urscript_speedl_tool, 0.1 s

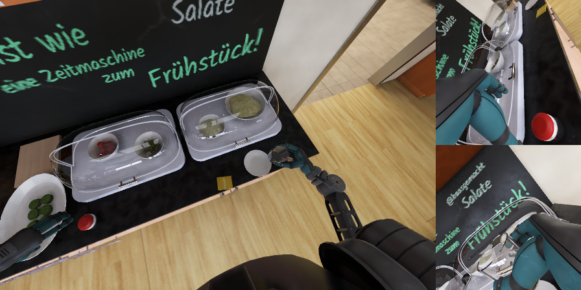R 263 608 209, -97 20 15, 12 -16 98, 56, tips 15 11 125, 21 83 125, 4 82 125, -13 82 122. L -564 582 -82, -19 95 23, -67 5 -74, 96, tips 15 12 123, 21 -106 124, 4 -106 125, -13 -107 122. Base. Head -21 67. Camera 765, 0 92 39, 100 0 0

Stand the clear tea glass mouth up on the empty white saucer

speedl(in_tool([-0.073, -0.042, 0.007, 0.06, 0.21, 0.37]), a=5) # right
rq_move(145) # right
set_thumb([0.000, 0.000, 0.000]) # right
set_index([0.000, 0.000, 0.000]) # right
set_middle([0.000, 0.000, 0.000]) # right
set_ring([0.000, 0.000, 0.000]) # right
speedl(in_tool([0.000, 0.000, 0.000, 0.00, 0.00, 0.00]), a=5) # left
rq_move(0) # left
set_thumb([0.000, 0.000, 0.000]) # left
set_index([0.000, 0.000, 0.000]) # left
set_middle([0.000, 0.000, 0.000]) # left
set_ring([0.000, 0.000, 0.000]) # left
set_base([0.000, 0.000, 0.00])
set_head([0.00, 0.00])
